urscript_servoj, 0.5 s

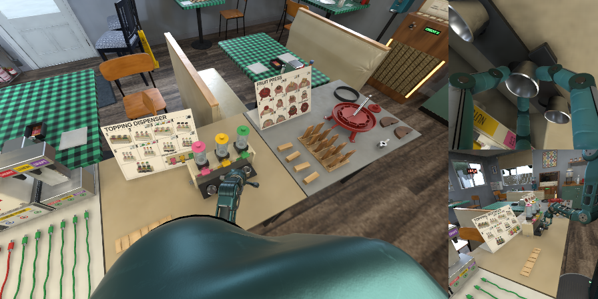R joints 34 -7 106 -18 -48 -133, 406 -214 60, 38 -3 -92, -35 92 -18, 41, tips 0 -29 152, 25 14 151, -26 15 151. Torso joints 763. Base. Head -25 55. Camera 95 -31 848, 52 -24 -82, -42 -91 0
servoj([0.5866, -0.1268, 1.8541, -0.3129, -0.8371, -2.3179])
rq_move(184)
set_thumb([0.000, -0.029, 0.152])
set_index([0.025, 0.014, 0.151])
set_middle([-0.026, 0.015, 0.151])
set_torso([0.763])
set_base([0.000, 0.000, 0.0000])
set_head([-0.4376, 0.9589])

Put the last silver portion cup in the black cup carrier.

servoj([0.5768, -0.1119, 1.8266, -0.3268, -0.8288, -2.2996])
rq_move(209)
set_thumb([0.000, -0.021, 0.149])
set_index([0.017, 0.010, 0.149])
set_middle([-0.017, 0.006, 0.147])
set_base([0.000, 0.000, 0.0001])
